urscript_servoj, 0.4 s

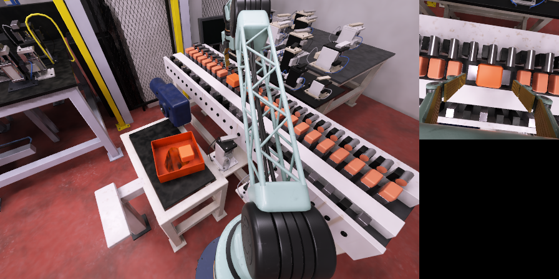R joints 33 65 42 -10 68 -119, 923 -652 986, -1 -18 -98, -100 2 0, 139. Torso joints 155. Base. Camera 44 166 1582, 54 -38 -75, -57 -82 0
servoj([0.5837, 1.1415, 0.7250, -0.1662, 1.1855, -2.0798])
rq_move(53)
set_torso([0.155])
set_base([0.000, 0.000, 0.0000])

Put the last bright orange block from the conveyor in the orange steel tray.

servoj([0.5905, 1.1909, 0.7369, -0.1704, 1.1242, -2.0753])
set_base([0.000, 0.000, 0.0003])
